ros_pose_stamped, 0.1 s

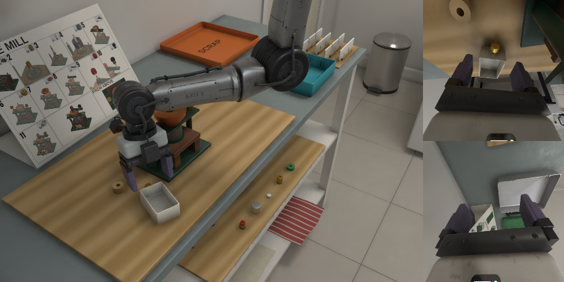R 583 -214 1226, 0 0 -100, 0 100 0, 94. L 331 54 923, 9 19 -98, -90 43 0, 74. Base. Camera 829 525 1526, -68 -42 -60, -53 85 0
right_pose: {position: {x: 0.5833, y: -0.2135, z: 1.2256}, orientation: {x: 0.000, y: 1.000, z: 0.000, w: 0.000}}
right_gripper: {position: 0.0940}
left_pose: {position: {x: 0.3309, y: 0.0541, z: 0.9226}, orientation: {x: -0.531, y: 0.841, z: 0.058, w: 0.087}}
left_gripper: {position: 0.0736}
base: {forward: 0.0000, left: 0.0000, turn_left: 0.000}

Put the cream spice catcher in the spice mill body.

left_pose: {position: {x: 0.3314, y: 0.0544, z: 0.9192}, orientation: {x: -0.529, y: 0.842, z: 0.057, w: 0.088}}
base: {forward: 0.0001, left: 0.0000, turn_left: 0.000}
